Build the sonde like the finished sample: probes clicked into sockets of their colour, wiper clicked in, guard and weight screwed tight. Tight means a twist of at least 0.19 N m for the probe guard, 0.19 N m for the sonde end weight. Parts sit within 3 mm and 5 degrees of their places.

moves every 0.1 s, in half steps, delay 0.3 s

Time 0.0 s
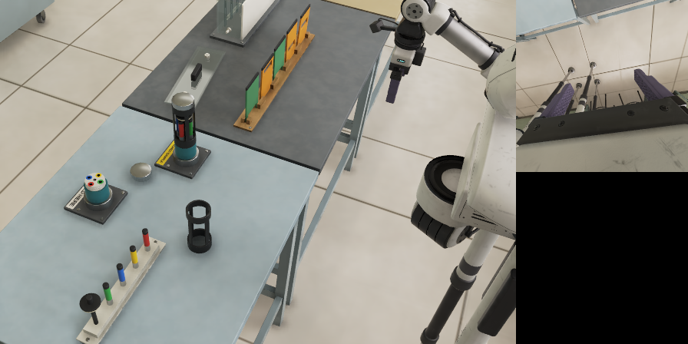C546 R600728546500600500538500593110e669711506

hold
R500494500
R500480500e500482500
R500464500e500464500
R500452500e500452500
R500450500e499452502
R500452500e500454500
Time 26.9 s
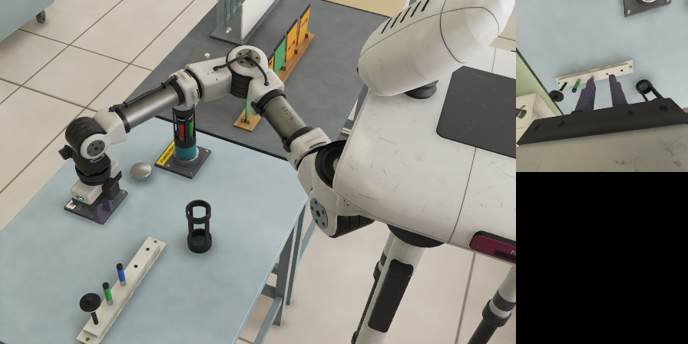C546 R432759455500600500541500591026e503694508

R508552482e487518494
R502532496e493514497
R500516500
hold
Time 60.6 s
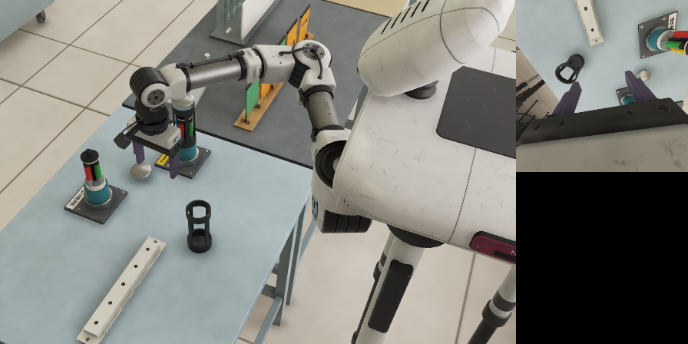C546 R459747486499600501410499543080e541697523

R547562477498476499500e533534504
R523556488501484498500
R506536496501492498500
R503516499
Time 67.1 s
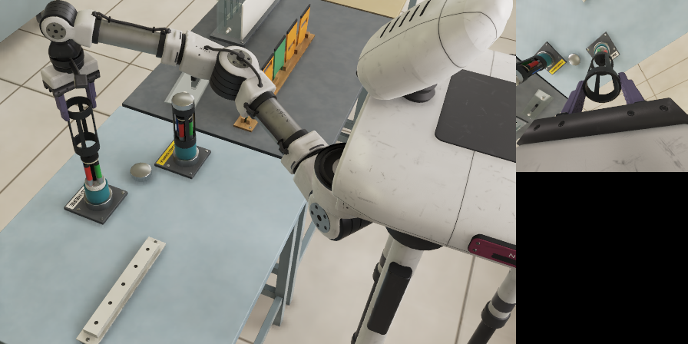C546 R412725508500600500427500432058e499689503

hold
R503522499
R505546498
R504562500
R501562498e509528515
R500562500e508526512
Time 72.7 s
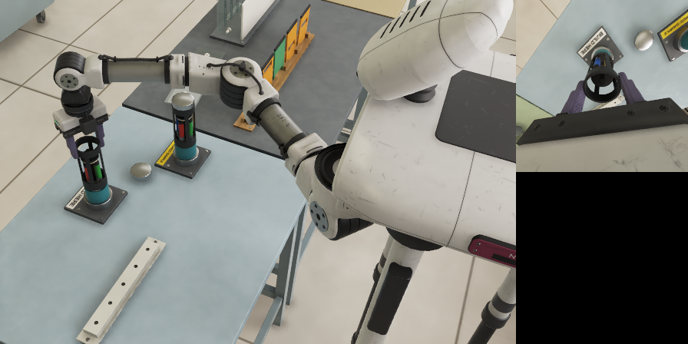C546 R412755508500600500589500546058e502700508

R501502498498612499500e499490497
R500502500498612499500
R501502498500610500500e501490498
R500502500500610500500
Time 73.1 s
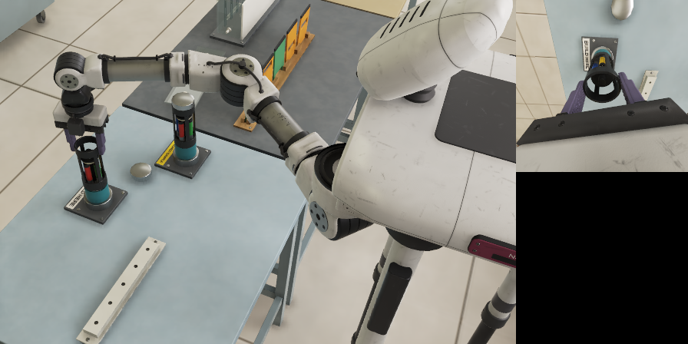C546 R412755508500600500594500467058e502697508

R500502500500604500500e502486496
R500502500500568500500
hold
hold
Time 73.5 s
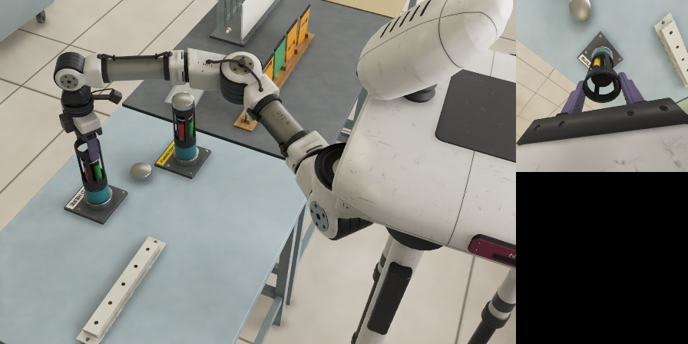C546 R412755508500600500543500410058e502695507

hold
R500502500500500500514
hold
hold
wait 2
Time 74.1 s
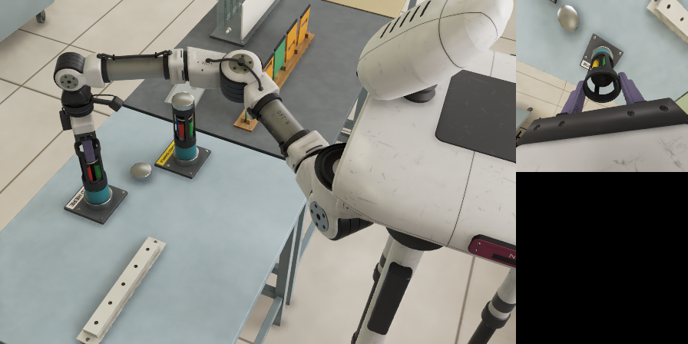C546 R412755508500600500532500405058e502695507

hold
R500498500500474500500
R500500500500430500500
R500500500500400500500e501508503
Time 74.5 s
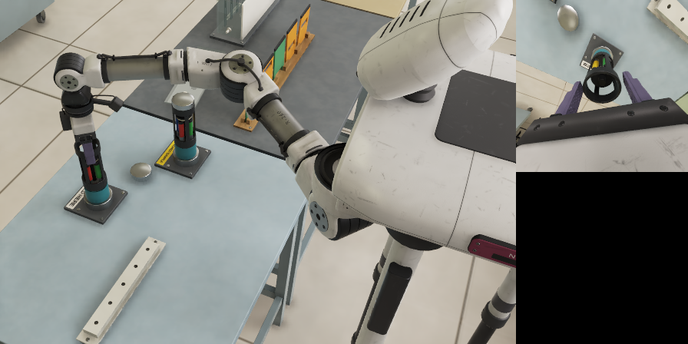C546 R412755508500600500532500405072e502695507

R500502500500388500500
R500500500500386500500
R500500500500386500500e501510503
R500500500500388500500
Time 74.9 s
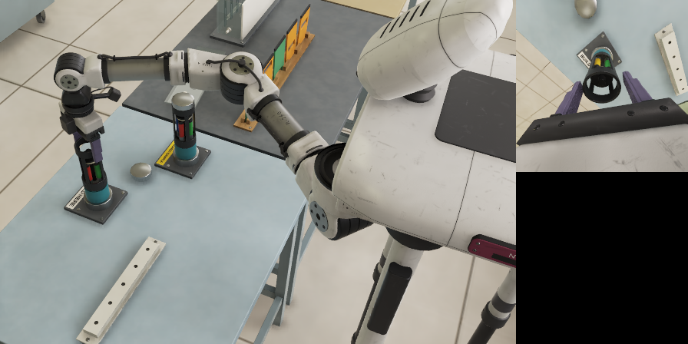C546 R412755508500600500576500435072e503696508

R500500500500388500500e497506501
R500500500500386500500
R500500500500386500500e497508501
R500502500500388500500
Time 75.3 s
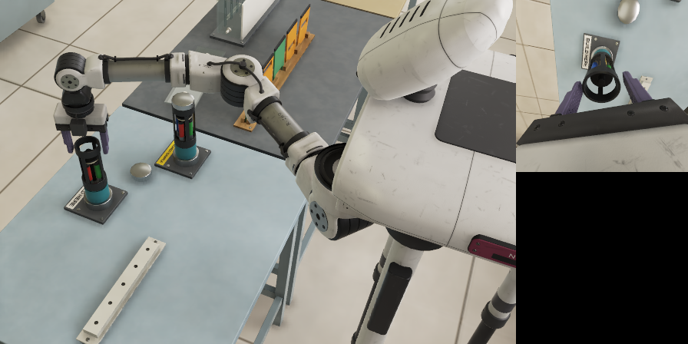C546 R412755508500600500598500522072e503699509

R500500500500388500500e500502500
R500500500501386498500
R500500500500386500500
R498502499500388500500e502508501
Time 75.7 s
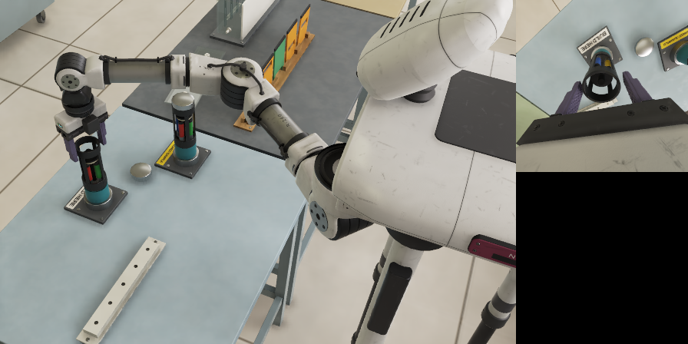C546 R412755508500600500550500587072e503701509

R500500500500388500500
R500498500500386500500e498502499
R500500500500386500500
R500500500502388501500e497504501
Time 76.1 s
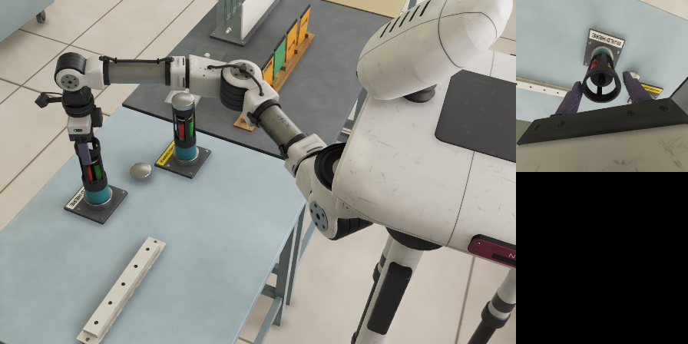C546 R412755508500600500480500598072e502702509

R500500500500388500500
R500500500500386500500e500502500
R500502500500386500500
R500500500500386500500e500504500
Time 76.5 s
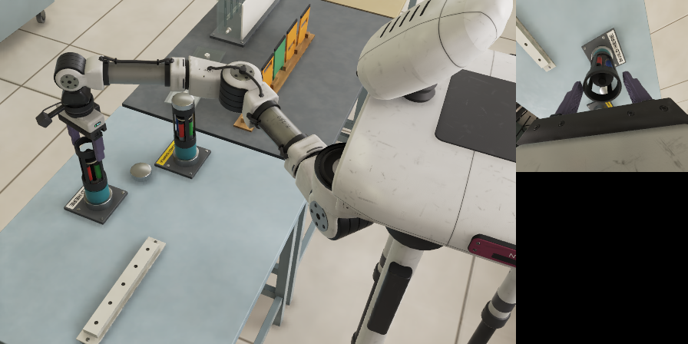C546 R412755508500600500410500543072e502704509

R500500500500388500500
R500498500500388500500e500502500
R500500500500386500500
R500500500500386500500e500502500
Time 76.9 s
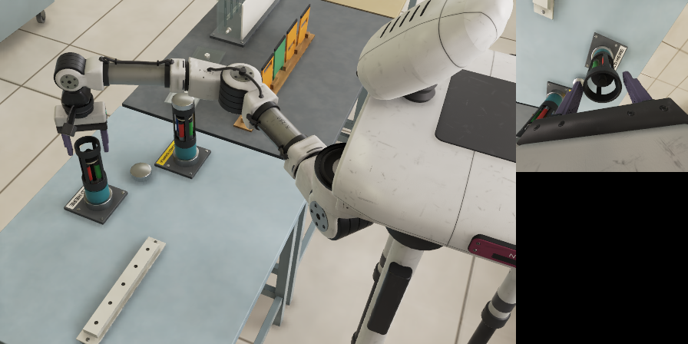C546 R412755508500600500408500462072e502705509

R500502500500388500500
R500500500500412500500e500502500
R500500500499456502500
R500500500499488502500
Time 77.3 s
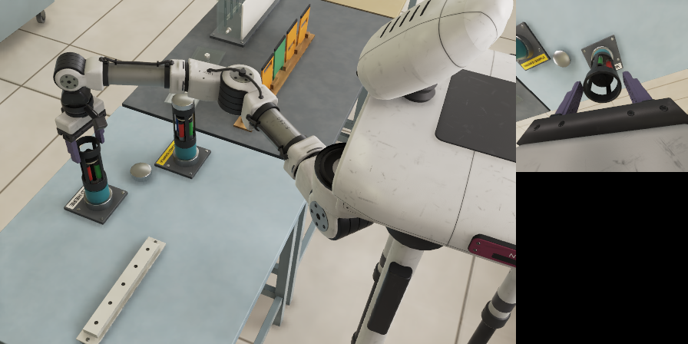C546 R412755508500600500465500406072e502705509

hold
R500500500500500500478
hold
hold
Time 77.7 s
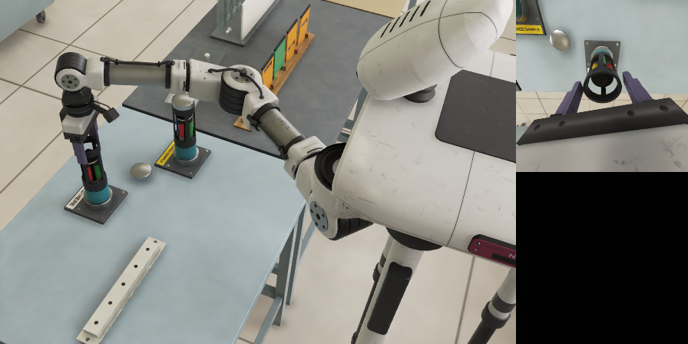C546 R412755508500600500485500401072e502706509

hold
hold
hold
R499500502500524500500
R499500502500564500500e498496499
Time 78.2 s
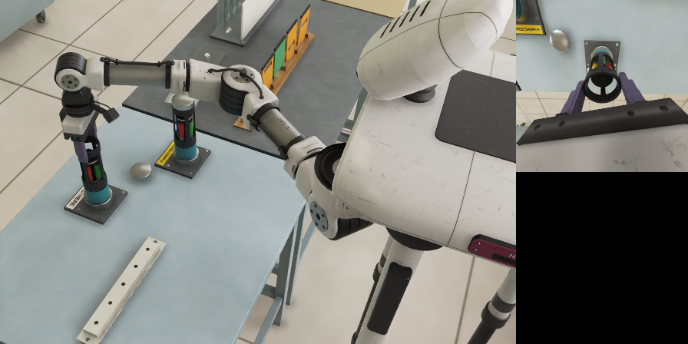C546 R412755508500600500485500401059e502706509

R500500500500596500500
R499500502500606500500e496492498
R499500502500606500500
R499500502500606500500e496492498
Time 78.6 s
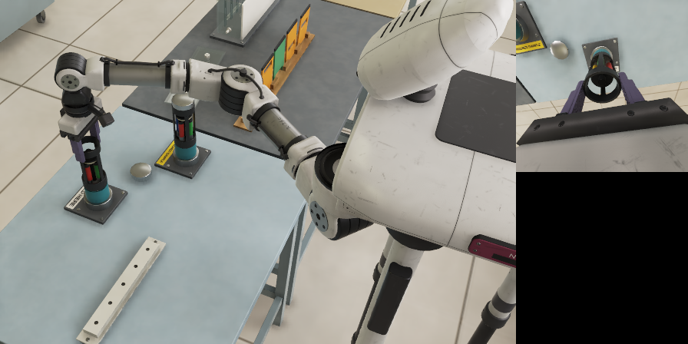C546 R412755508500600500448500415059e502705509

R499500502500608500500
R501500503500606500500
R501500503500606500500e498494499
R501500503500606500500
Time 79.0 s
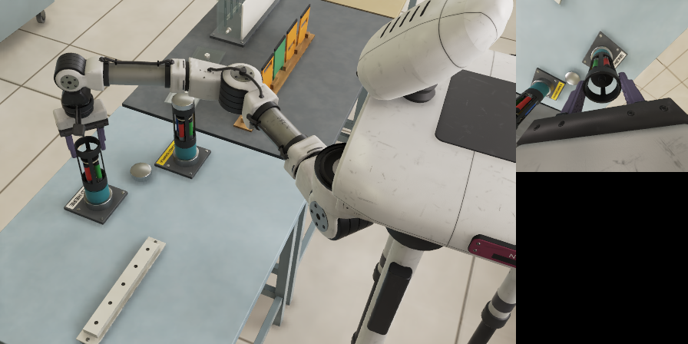C546 R412755508500600500403500476059e502704509

R501498503500606500500e503490499
R501498503500606500500
R501498503500606500500
R502498501500608500500e500494500
